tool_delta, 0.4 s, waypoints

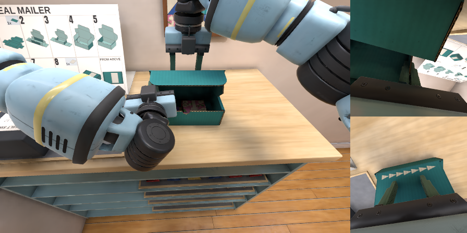R 31 211 388, -1 100 1, 100 1 2, 60. L -63 220 339, -9 6 99, -99 7 -9, 2. Base. Head -3 46. Camera 1181, 0 72 70, 100 0 0

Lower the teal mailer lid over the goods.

R501500500500499500500 L500500501499500500498 B500500500
